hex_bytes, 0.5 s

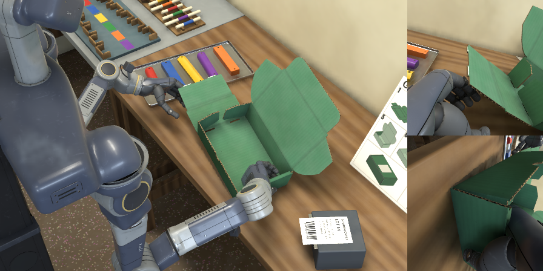R 138 1234 1048, 63 66 41, -57 3 82, 3, tips 18 38 123, 23 59 125, 5 54 124, -12 51 119, -27 53 109. L -97 1183 1301, 60 55 -58, -73 9 -68, 40, tips 15 -19 124, 21 -75 125, 4 -75 125, -12 -75 122, -27 -77 110. Base. Camera 1259, -2 70 71, 100 3 0

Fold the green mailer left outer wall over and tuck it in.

7DC7FF7EF800800800FFE80080080080080080080080080080080080080080080082C76280F792810845955800800800800800800800800800800800800800800800800800800
